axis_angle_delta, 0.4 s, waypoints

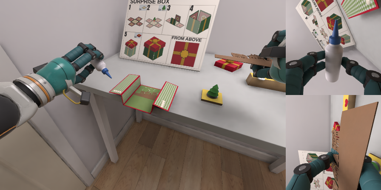R 467 -280 150, 85 -38 -36, -35 8 -93, 0, tips 0 -4 145, 12 4 146, -12 4 146. L 525 139 119, 93 -37 -2, 18 49 -85, 25, tips 0 22 145, 12 -20 147, -12 -21 146. Base. Head 0 38. Camera 195 0 252, 79 0 -62, 0 -100 0

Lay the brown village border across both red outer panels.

right position: 0.1 1.2 0.0; gripper: 0.0; thumb: 0.0 0.3 -0.1; index: 0.0 -0.4 -0.2; middle: 0.0 -0.1 -0.1
left position: -1.4 0.3 1.3; rotation: -0.86 0.51 -0.05 16.6; gripper: 1.0; thumb: 0.0 -0.6 -0.2; index: 0.0 0.6 -0.2; middle: 0.0 0.3 -0.1
base: 0.0 0.0 0.0
